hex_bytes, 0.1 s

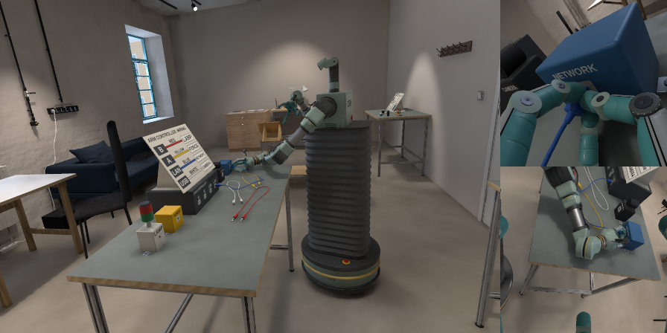R 249 207 2072, -43 49 -76, -87 -1 49, 142, tips 0 -82 147, 71 41 147, -71 41 147. L -162 499 1843, -94 8 -32, -32 5 95, 2, tips 0 5 140, 10 -1 144, -12 1 145. Base. Camera 546, -2 27 96, 100 9 0

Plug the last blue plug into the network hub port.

8027F87FE8008008000008008008008008008008008008008057F67FF800800800ED5800800800800800800800800800800800800
